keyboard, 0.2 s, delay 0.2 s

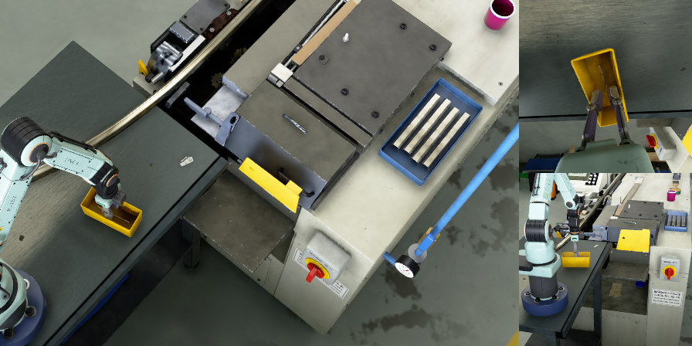R -185 1784 652, 0 100 0, 45 0 89, 13. Camera 1992, 7 92 38, 100 -8 0

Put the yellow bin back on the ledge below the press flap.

> r4
